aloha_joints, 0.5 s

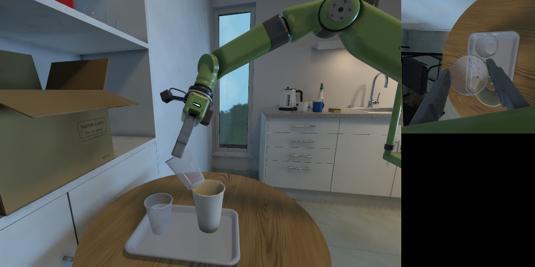R joints 3 50 64 17 63 124, 593 80 987, 28 44 -85, 37 -87 -33, 62. Camera 439 469 1130, 23 -95 -22, -97 -23 -3
[0.044, 0.867, 1.122, 0.292, 1.106, 2.171, 0.60]

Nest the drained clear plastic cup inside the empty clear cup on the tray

[0.061, 0.903, 1.118, 0.489, 1.007, 1.854, 0.58]
